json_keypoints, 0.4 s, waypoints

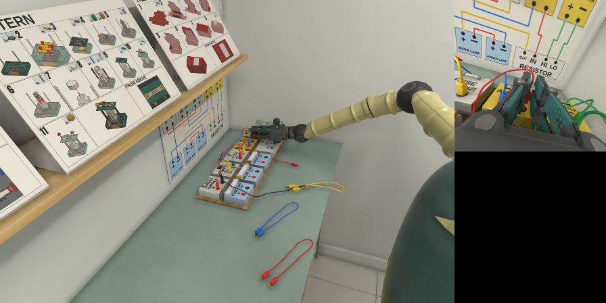R 1056 -353 918, 88 45 -12, 46 -89 0, 11. Base. Camera 14 616 1647, 69 -52 -51, -63 -77 -6
{"arm": {"points": [950.4, -407.1, 932.4, 1049.3, -338.8, 918.3, 1063.5, -366.4, 918.3]}, "base": [0.0, 0.0, 0.000]}

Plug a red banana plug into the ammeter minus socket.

{"arm": {"points": [950.1, -406.9, 928.7, 1051.4, -343.3, 914.6, 1060.7, -361.4, 914.7]}}
